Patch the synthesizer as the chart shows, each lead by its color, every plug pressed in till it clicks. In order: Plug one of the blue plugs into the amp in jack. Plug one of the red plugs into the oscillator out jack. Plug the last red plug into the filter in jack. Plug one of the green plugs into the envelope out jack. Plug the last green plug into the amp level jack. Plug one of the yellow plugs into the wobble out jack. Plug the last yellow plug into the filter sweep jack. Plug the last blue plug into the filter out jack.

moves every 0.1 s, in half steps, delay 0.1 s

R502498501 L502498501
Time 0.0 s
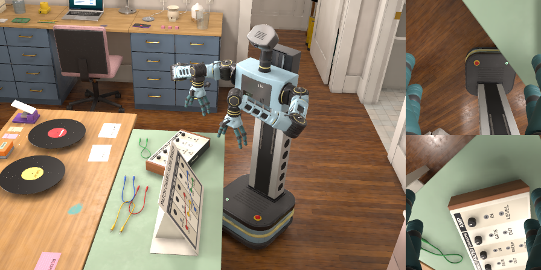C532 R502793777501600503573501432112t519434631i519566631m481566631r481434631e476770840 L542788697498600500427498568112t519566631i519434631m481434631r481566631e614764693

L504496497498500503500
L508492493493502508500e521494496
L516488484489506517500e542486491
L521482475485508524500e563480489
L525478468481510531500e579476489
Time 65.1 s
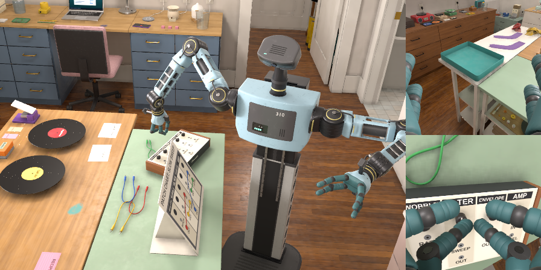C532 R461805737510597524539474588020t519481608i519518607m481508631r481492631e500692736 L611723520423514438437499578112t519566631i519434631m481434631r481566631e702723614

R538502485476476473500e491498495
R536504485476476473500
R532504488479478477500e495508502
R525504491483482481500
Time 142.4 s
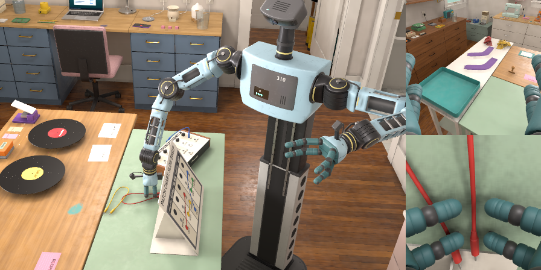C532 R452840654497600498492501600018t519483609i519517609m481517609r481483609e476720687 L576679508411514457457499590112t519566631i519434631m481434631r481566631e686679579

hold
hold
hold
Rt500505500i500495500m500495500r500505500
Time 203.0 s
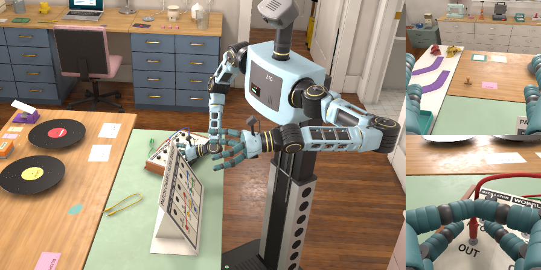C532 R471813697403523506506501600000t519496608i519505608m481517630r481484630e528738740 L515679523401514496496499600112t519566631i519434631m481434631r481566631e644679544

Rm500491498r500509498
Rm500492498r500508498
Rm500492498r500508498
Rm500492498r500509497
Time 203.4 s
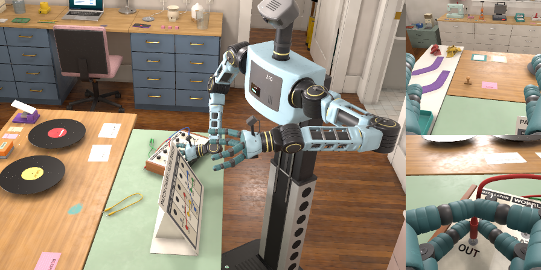C532 R471813697403523506506501600000t519496608i519505608m481511629r481490630e528738740 L515679523401514496496499600112t519566631i519434631m481434631r481566631e644679544

Rm500492498
hold
hold
R503500502
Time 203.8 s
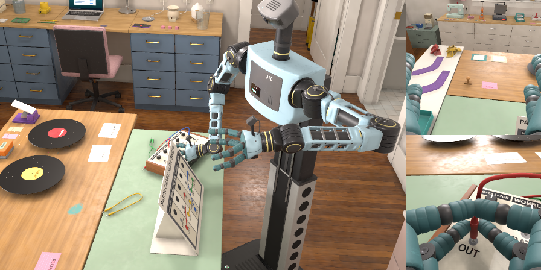C532 R471813697403523506506501600000t519496608i519505608m481511630r481490630e528738740 L515679523401514496496499600112t519566631i519434631m481434631r481566631e644679544

R504502500
R507504499
R507506499
R504508500
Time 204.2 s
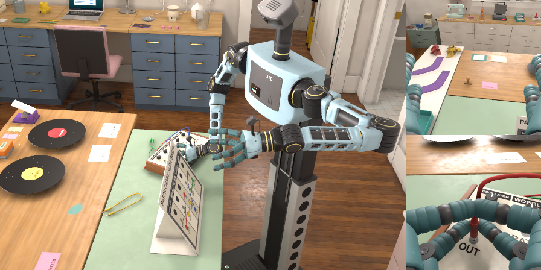C532 R472814697403522506506501600000t519496608i519505608m481511630r481490630e529738740 L515679523401514496496499600112t519566631i519434631m481434631r481566631e644679544

R502510501
R501512503
R501512503
R501512503
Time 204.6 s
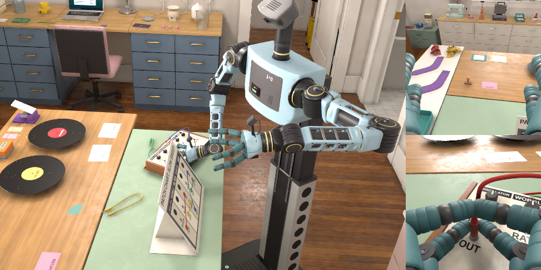C532 R472815697403522506506501600000t519496608i519505608m481511630r481490630e529739739 L515679523401514496496499600112t519566631i519434631m481434631r481566631e644679544

R501512503
hold
hold
hold
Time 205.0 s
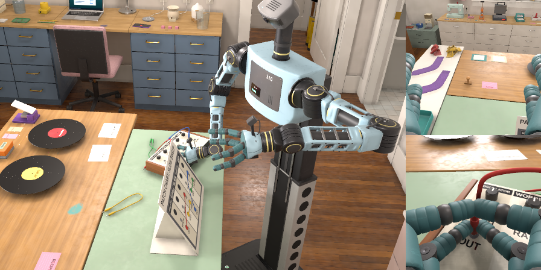C532 R472816697403522506506501600000t519496608i519505608m481509630r481493629e529740738 L515679523401514496496499600112t519566631i519434631m481434631r481566631e644679544

hold
Rm500505499r500495499
hold
Rm500505499r500495499
Rm500507500r500493500
Rm500505501r500493502
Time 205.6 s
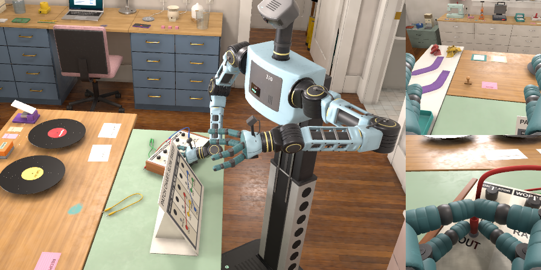C532 R472817697403523506506501600000t519496608i519505608m481515629r481487628e529740738 L515679523401514496496499600112t519566631i519434631m481434631r481566631e644679544

Rm500503502r500495503
Rr500498502
hold
Rr500500501
hold
R502500501
hold
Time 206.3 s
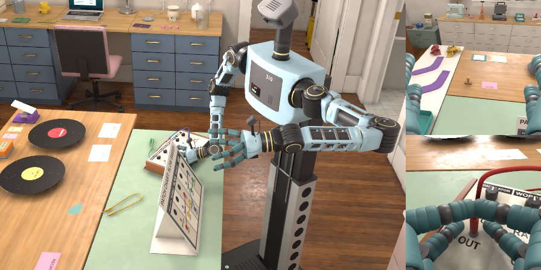C532 R472817697403523506506501600000t519496608i519505608m481518631r481482631e529740738 L515679523401514496496499600112t519566631i519434631m481434631r481566631e644679544

hold
R501490503
R501482503
R501474503e490484515
R501474503
R501480503
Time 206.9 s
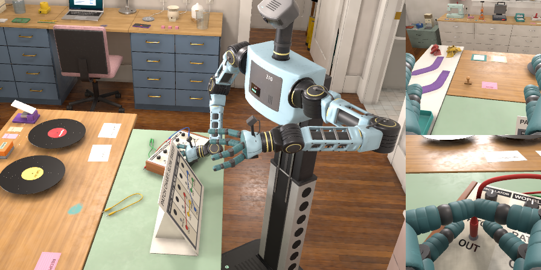C532 R472813697403523506506501600000t519496608i519505608m481518631r481482631e528738740 L515679523401514496496499600112t519566631i519434631m481434631r481566631e644679544

R501488503
hold
hold
hold
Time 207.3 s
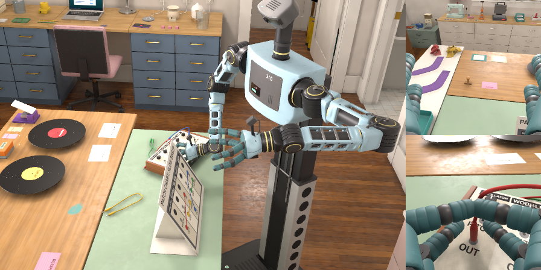C532 R472812697403523506506501600000t519496608i519505608m481518631r481482631e528737741 L515679523401514496496499600112t519566631i519434631m481434631r481566631e644679544

Rm500495501r500506500
Rm500488496r500512496
Rm500488496r500512496
Rm500488495r500512495
Rm500489495r500511495
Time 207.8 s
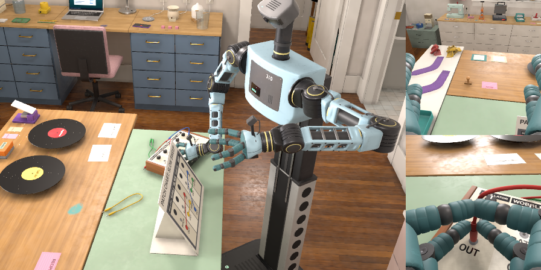C532 R472812697403523506506501600000t519496608i519505608m481510629r481491629e528737741 L515679523401514496496499600112t519566631i519434631m481434631r481566631e644679544

Rm500489495r500511495
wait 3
R502502501
R502504501
R503508499
R502510501
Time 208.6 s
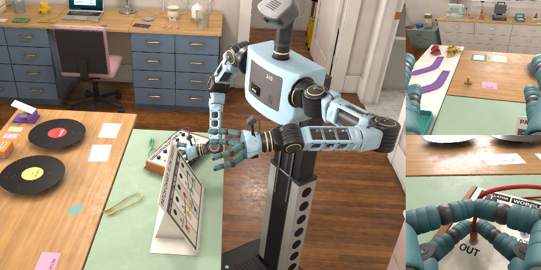C532 R472812697403522506506501600000t519496608i519505608m481510629r481491629e528737740 L515679523401514496496499600112t519566631i519434631m481434631r481566631e644679544

R502512501
R501512503
hold
R501510503m500491496
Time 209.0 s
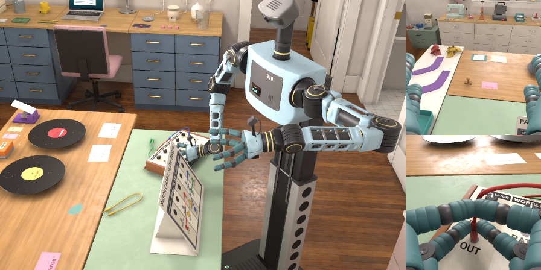C532 R472813697403522506507501600000t519496608i519505608m481510629r481491629e528738740 L516679523401514496496499600112t519566631i519434631m481434631r481566631e644679544

hold
hold
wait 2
R502502501
R501500503
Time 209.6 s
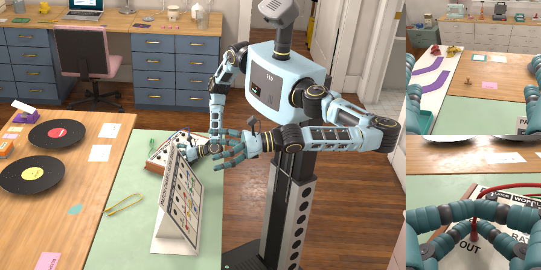C532 R472814697403522506506501600000t519496608i519505608m481510629r481491629e528738739 L515679523401514496496499600112t519566631i519434631m481434631r481566631e644679544

R501498503
R501496503
hold
hold
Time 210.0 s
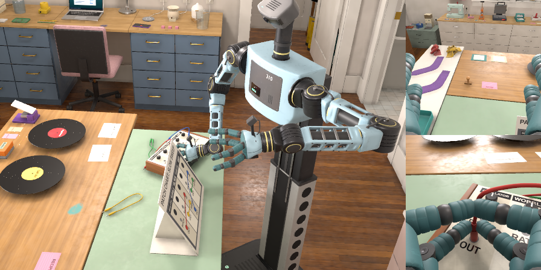C532 R472813697403523506506501600000t519496608i519505608m481510629r481491629e528738740 L515679523401514496496499600112t519566631i519434631m481434631r481566631e644679544

hold
Rt500498498i500498495m500501490r500500490
Rt500481502i500519501m500517473r500482474
Rm500520472r500478474
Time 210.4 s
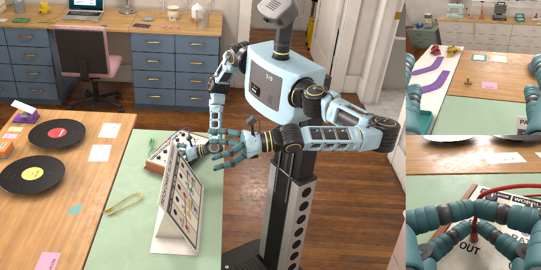C532 R472813697403523506506501600002t519490608i519509607m481514620r481488620e528738740 L515679523401514496496499600112t519566631i519434631m481434631r481566631e645679544

Rt500485502m500515485r500482486
Ri500508501m500504499r500495498
Rm500504505r500497504
hold
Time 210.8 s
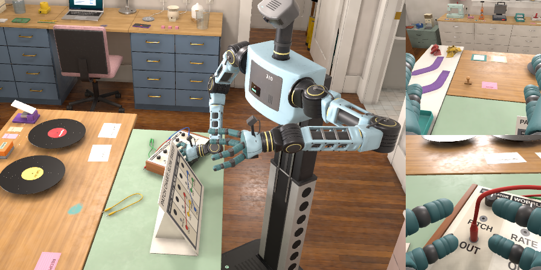C532 R472813697403523506506501600033t519475610i519524610m481523607r481477607e528738740 L515679523401514496496499600112t519566631i519434631m481434631r481566631e644679544

hold
Rm500501501
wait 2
R513494501
R527484501
R536462506499494490500
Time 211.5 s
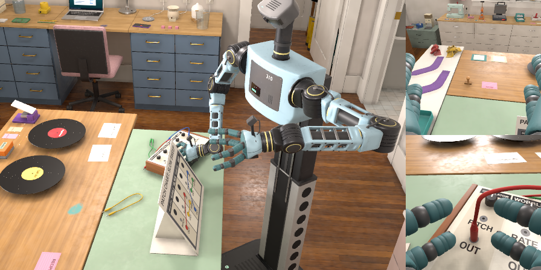C532 R472813697403523506506501600034t519475610i519525610m481525609r481475609e529737740 L515679523401514496496499600112t519566631i519434631m481434631r481566631e644679544

R539442512498488483500
R535436515498484478500
R526444515499486481500
R517462510500490488500
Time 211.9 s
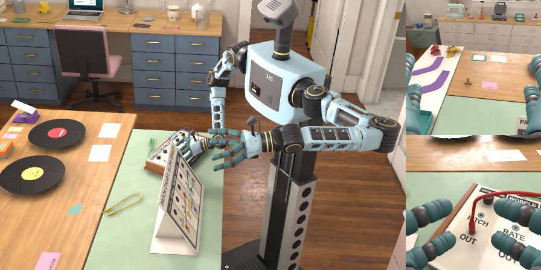C532 R479804698405532500500501600034t519475610i519525610m481525609r481475609e526728750 L515679523401514496496499600112t519566631i519434631m481434631r481566631e644679544

R509478505
R503490502
hold
hold
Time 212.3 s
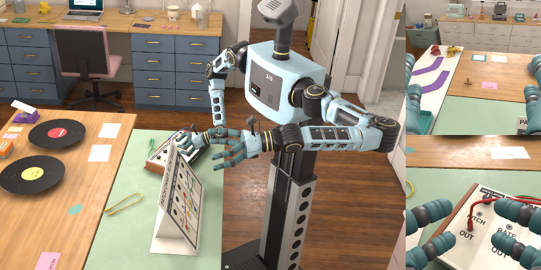C532 R480802699406535498498501600034t519475610i519525610m481525609r481475609e525725752 L515679523401514496496499600112t519566631i519434631m481434631r481566631e644679544

hold
R500496504502494505500
R499490506505488512500
R496482507510478519500
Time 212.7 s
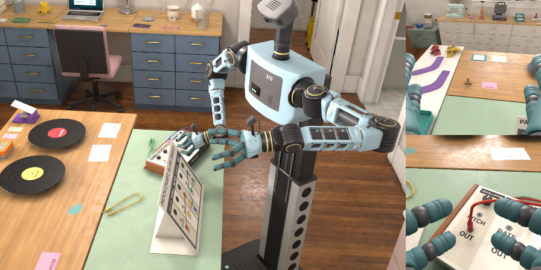C532 R479801699406533496496500600034t519475610i519525610m481525609r481475609e525725753 L515679523401514496496499600112t519566631i519434631m481434631r481566631e644679544

R495476509513470526500
R495472509515464531500
R494470510516460534500
R495470509516460534500
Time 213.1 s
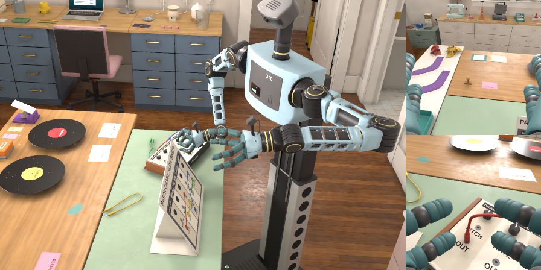C532 R478796700404518479477490597034t519475610i519525610m481525609r481475609e524723754 L515679523401514496496499600112t519566631i519434631m481434631r481566631e644679544

R492470510516460534500
R492470510516460534500e482482504
R492470510516460536500
R491470509516460536500
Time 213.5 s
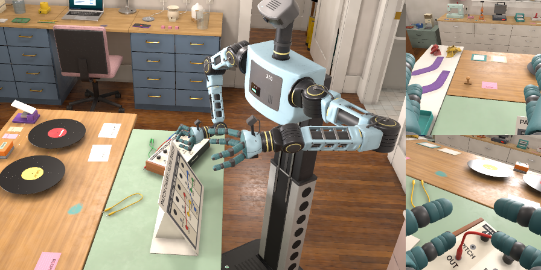C532 R477792700407505463462478590034t519475610i519525610m481525609r481475609e522720755 L515679523401514496496499600112t519566631i519434631m481434631r481566631e644679544

R491472509517460535500
R486474508519460531500
R484478507522460530500
R481482505523460529500
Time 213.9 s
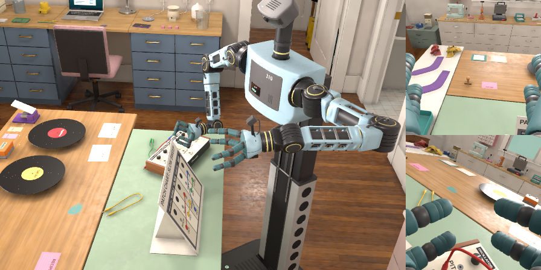C532 R475788701417494444450462578034t519475610i519525610m481525609r481475609e520717756 L515679523401514496496499600112t519566631i519434631m481434631r481566631e644679544

R478482506525460530500
R478484506526460528500
R478484506526460528500
R478484506526460528500
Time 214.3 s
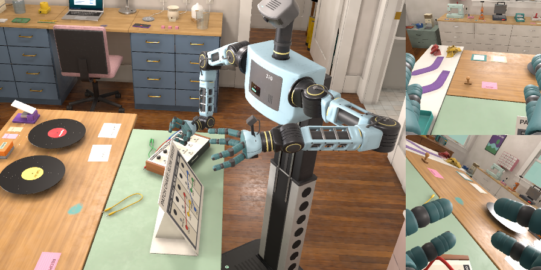C532 R472785701432491427442445560034t519475610i519525610m481525609r481475609e517714756 L515679523401514496496499600112t519566631i519434631m481434631r481566631e644679544

R478484506526462528500
R478482506526462528500
R477484505526460528500
R477486505527460529500
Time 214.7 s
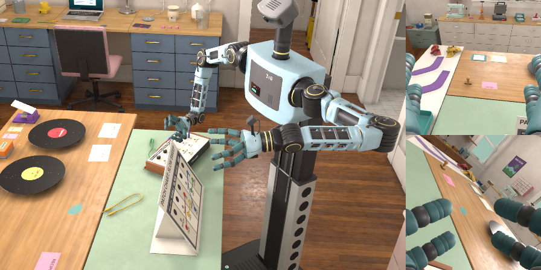C532 R469783701450493414441429540034t519475610i519525610m481525609r481475609e514711756 L515679523401514496496499600112t519566631i519434631m481434631r481566631e644679544

R474488506528462527500
R474490506530464528500
R474492506531464526500
R474494506533464527500
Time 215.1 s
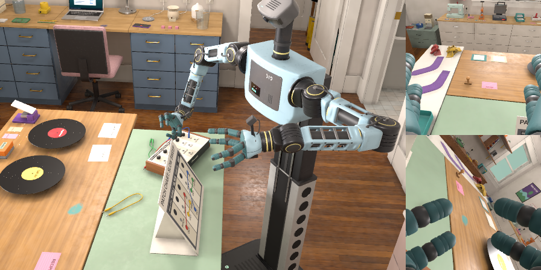C532 R465781702469501405447417517034t519475610i519525610m481525609r481475609e511708756 L515679523401514496496499600112t519566631i519434631m481434631r481566631e644679544

R475494504533466527500
R475494504533466527500
R473492503533466527500
R473494503534466526500
